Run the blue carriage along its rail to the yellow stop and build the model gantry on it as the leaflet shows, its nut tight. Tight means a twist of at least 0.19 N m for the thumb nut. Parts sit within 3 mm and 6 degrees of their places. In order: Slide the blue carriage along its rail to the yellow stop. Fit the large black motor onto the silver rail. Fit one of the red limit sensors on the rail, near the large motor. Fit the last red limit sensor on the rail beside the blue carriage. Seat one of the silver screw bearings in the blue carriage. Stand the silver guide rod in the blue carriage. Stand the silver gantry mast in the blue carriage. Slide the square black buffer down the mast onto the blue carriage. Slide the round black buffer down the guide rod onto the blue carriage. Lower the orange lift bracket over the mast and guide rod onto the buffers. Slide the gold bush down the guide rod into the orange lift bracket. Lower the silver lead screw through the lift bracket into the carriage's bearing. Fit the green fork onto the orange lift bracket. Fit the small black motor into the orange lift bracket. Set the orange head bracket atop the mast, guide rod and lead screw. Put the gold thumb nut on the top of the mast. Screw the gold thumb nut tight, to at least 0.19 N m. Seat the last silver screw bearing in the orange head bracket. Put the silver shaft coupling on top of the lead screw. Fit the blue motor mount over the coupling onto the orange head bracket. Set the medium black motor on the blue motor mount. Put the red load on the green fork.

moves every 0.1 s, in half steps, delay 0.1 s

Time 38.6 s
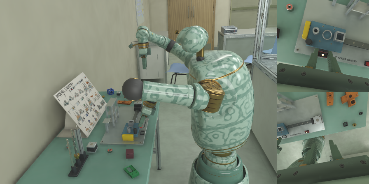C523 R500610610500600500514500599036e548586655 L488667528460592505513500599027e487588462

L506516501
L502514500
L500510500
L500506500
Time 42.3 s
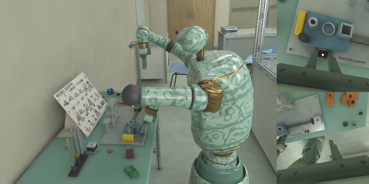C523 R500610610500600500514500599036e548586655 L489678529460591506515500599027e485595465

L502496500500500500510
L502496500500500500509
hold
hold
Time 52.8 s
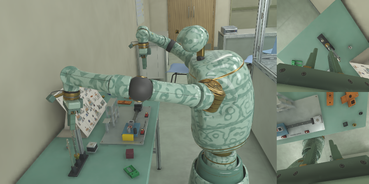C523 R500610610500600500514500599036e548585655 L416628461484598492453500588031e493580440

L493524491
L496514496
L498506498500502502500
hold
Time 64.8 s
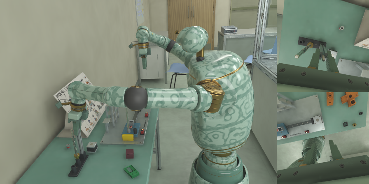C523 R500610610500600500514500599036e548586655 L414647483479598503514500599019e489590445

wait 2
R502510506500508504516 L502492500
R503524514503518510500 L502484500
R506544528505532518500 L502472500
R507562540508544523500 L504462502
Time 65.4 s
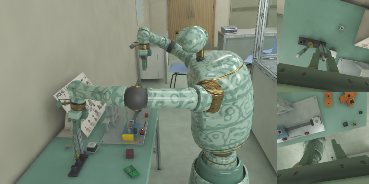C523 R500613611497600501520500598052e550588656 L414646482480598503514500599019e489589445

R510574545510550525500 L515454513500510500500
R512580547512552525500 L528450528500520500500
R514580547516552523500 L550452546502534498500
R514580549520554522500 L567456563500548500500
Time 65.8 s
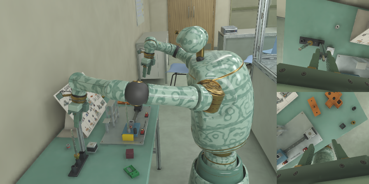C523 R502629621481597513554500584052e562599662 L417637486479598504521500598019e491584444

R514580551522552520500 L576466570500556500500
R516578549521550516500 L576472574500558498500e510476497
R513562537517540513500 L561480559500546498500e508480501
R510544527515530509500e494496499 L546488542500532500500
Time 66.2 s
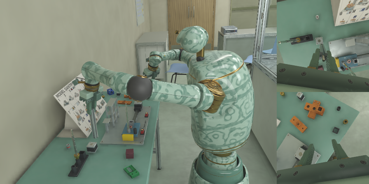C523 R504647632476590536582500557052e569605663 L433629501483598512558500581019e493578442

R508536521512524505500e490478499 L537492535502528498500
R506534520510522505500e486466497 L535490533502526498500
R510540521512526505500e473454494 L541490539500530500500
R514548527516532505500e455448488 L552492546500536500500
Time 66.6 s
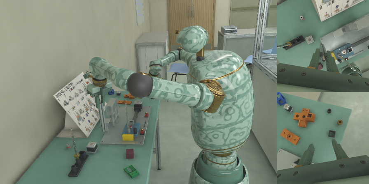C523 R506656637479585549592500539052e567602663 L441626509487598516575499566019e494576443

R517556533518534504500e442454481 L557492554500542500500
R519556535518536503500e438470477 L565492561500548500500
R519554533518534501500e438492477 L576494570500554498500
R514542523514526501500e453502484 L578500574500558498500
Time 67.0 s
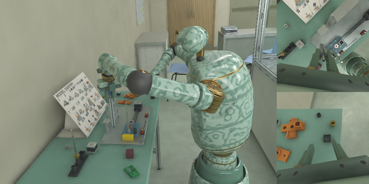C523 R509668644491576564599500514052e555593659 L454625521492598520592500539019e493574446

R509526511508514501500e473506490 L576506570500556500500
R504512504502506500500 L565508559500548500500
R504502500500502500500 L552510546502536498500
L535514529502524498500
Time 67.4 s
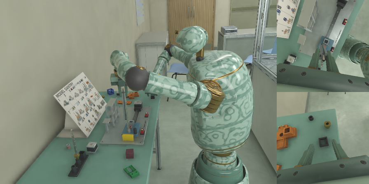C523 R511675648499572570600500501052e548593656 L470626537501598521600500498019e492574455

L515512515500512500500
L506510505500504500500
L504508500
L500506498
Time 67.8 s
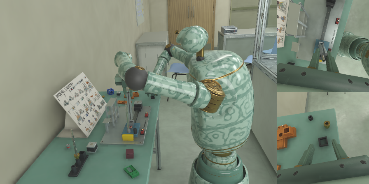C523 R511675648500572570600500501052e548594656 L475629541504598521599499487019e491575458

L500504500
hold
L502500500
hold
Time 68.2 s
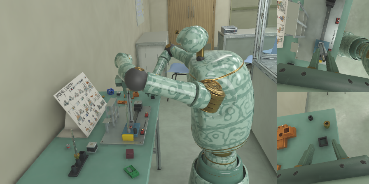C523 R511675648499572570600500501052e548594656 L475630541504598521599499487019e490576458

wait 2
L500502498
L498508498502502500500
L498512498
L498512498
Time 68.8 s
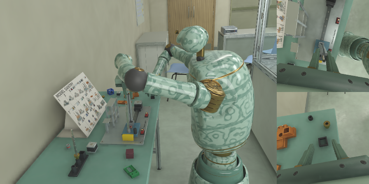C523 R511675648499572570600500501052e548594656 L474631541504598522599499486019e490577458

L500512500
L502510500
L502510500
L500510500
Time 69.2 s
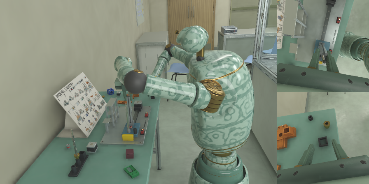C523 R511675648499572570600500501052e548594656 L474634541504597522599499486019e490579458

L500504500
hold
L502498498500500500500
hold
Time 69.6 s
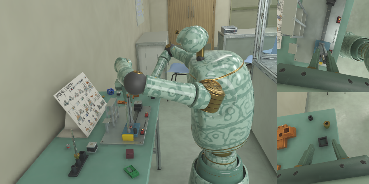C523 R511675648499572570600500501052e548594656 L474635541505597522599499486019e489579458

hold
L500502500
L500508500
L502512500
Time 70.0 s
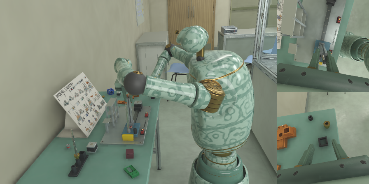C523 R511675648499572570600500501052e548594656 L474636541505597522599498486019e489580457

L502514500
L502510500
L502506498
hold
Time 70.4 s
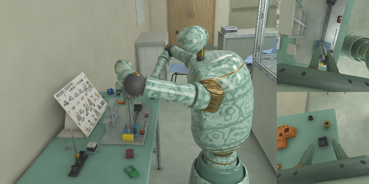C523 R511675648499572570600500501052e548594656 L474638541505597522599499486019e489581458

L500504500
hold
hold
L502506500
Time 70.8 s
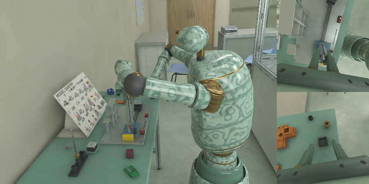C523 R511675648499572570600500501052e548594656 L474638541505597522599498486019e489581458

L502508500
L500512500
L500516500
L500518502
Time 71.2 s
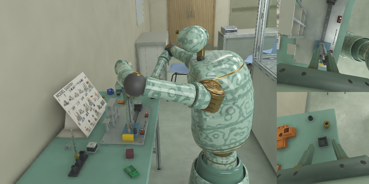C523 R511675648499572570600500501052e548594656 L474638541504597522599499486019e489581458

L500518500
hold
L500520500
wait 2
L500516500
L500514500
L500508498
L502500498
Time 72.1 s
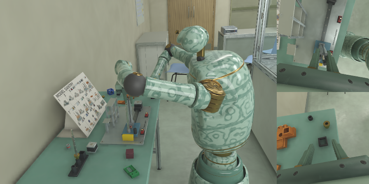C523 R511675648499572570600500501052e548594656 L474639541504597522599499486019e489581458

L502498498
L502494498
hold
hold
L502494500500500500510
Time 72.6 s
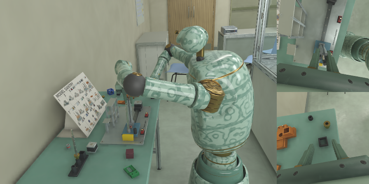C523 R511675648500572570600500501052e548594656 L474639541504597522599499486019e489581458

L502494500500500500509
L502498498
hold
R500502504 L500494498
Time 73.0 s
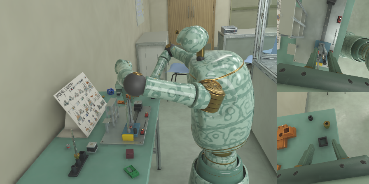C523 R511675648499572570600500501052e548594656 L474638541504597522599499486028e489581458

R501508510 L500480496
R501516516e502504502 L499460492
R500522522e502504502 L499440486
R500520520e502502502 L499440486
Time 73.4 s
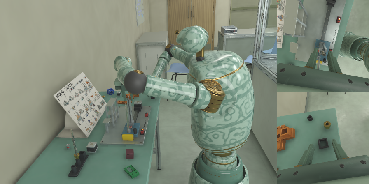C523 R511677650500572570600500501052e549594657 L474632540504597522599499486028e490579457

R501512512e502502502 L499454488
R500506504 L501472492
L500488498
L500496500
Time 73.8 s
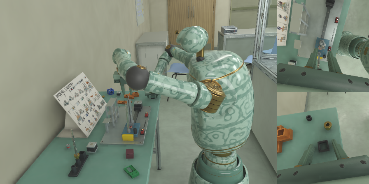C523 R511680653500572570600500501052e549595657 L474623538504597522599499486028e492574455

R502498500
R502498500500500500474
hold
hold
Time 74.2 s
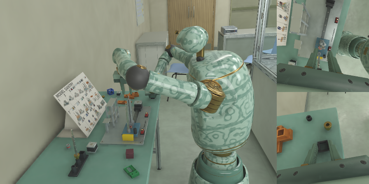C523 R511680653500572570600500501029e549595657 L474623538505597522599499486028e492573455

hold
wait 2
R500492498 L497490486498490500500
R499482492500498500500 L492480471498478500500
R494466474500490500500 L484470447496464500500
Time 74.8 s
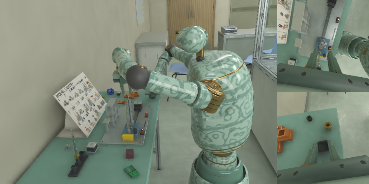C523 R511679653499572570600500501029e549595657 L473621536503598522600499491028e492573455

R488454453500484500500 L476464426494450500500
R480444429500478500500 L473464412492440499500
R475440414500472500500 L472468408492436497500
R472440406500468500500 L472472408492436497500
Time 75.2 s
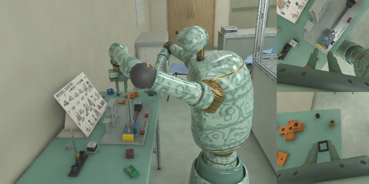C523 R507668640489572569599500515029e546589655 L467614519496599517595498531028e497569444

R472444404500468500500 L472476408492438497500
R472444404500468500500 L472480408492436497500
R472446402500466500500 L472484408494436495500
R472446400500466500500 L472488410494436495500
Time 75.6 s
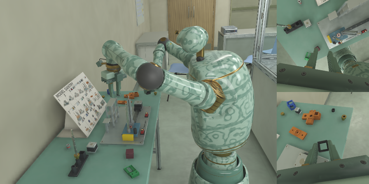C523 R501656619473572564592500539029e536580645 L461609499493599509570498572028e503566434

R471446398500466498500 L472492408494436495500e522492472
R471448398500468498500 L474498410495436492500
R471448396498468500500 L475500412495438492500
R471450398498466500500 L477506422495446492500
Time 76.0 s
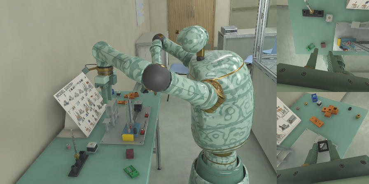C523 R495644597458572556579499561029e526571632 L455608478496600503527499596028e508565427

R471452398500466500500 L481508435498454494500
R471452394500466500500 L489508459498468496500
R473450392498464500500 L494508476498484498500
R473452394498464500500 L499502490500494500500
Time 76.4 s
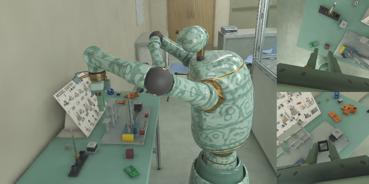C523 R489634574445572543561499579029e521565618 L451610466500600500498500600028e509567423

R473454394498464500500
R473454392498464500500
R473456392498464500500 L500500502
R473460398500466502500
